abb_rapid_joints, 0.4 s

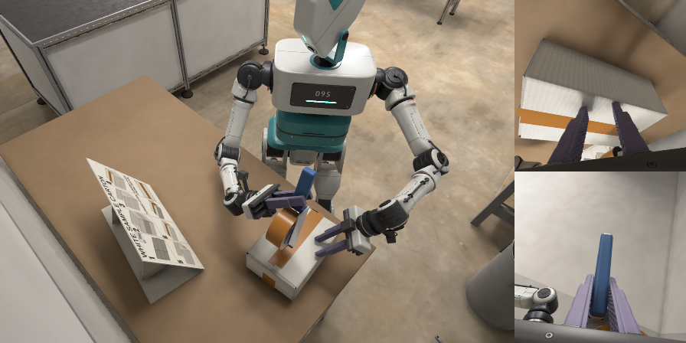R joints 26 15 -13 91 -37 48 -113, 550 -66 1148, 29 72 63, 79 -55 26, 22. L joints 68 24 -61 74 92 -78 -48, 555 17 901, 0 -59 -81, 100 0 0, 40. Torso joints 326. Base. Camera 1043 -171 1853, -63 -2 -78, -7 100 3
T_ROB_R: MoveAbsJ [25.7,14.6,-13.5,90.9,-36.5,48.2,-113.4], vmax, fine, tool0;
T_ROB_R: g_MoveTo 21.7;
T_ROB_L: MoveAbsJ [68.3,24.2,-60.7,73.9,91.7,-77.8,-48.4], vmax, fine, tool0;
T_ROB_L: g_MoveTo 39.7;
Set_torso [326.5];
Set_base [0.0,0.0,0.0];

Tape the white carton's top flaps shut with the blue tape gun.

T_ROB_R: MoveAbsJ [37.9,14.3,-10.3,67.7,-31.9,55.7,-109.7], vmax, fine, tool0;
T_ROB_R: g_MoveTo 0.0;
T_ROB_L: MoveAbsJ [67.9,24.0,-61.4,73.6,90.9,-77.8,-48.4], vmax, fine, tool0;
T_ROB_L: g_MoveTo 40.1;
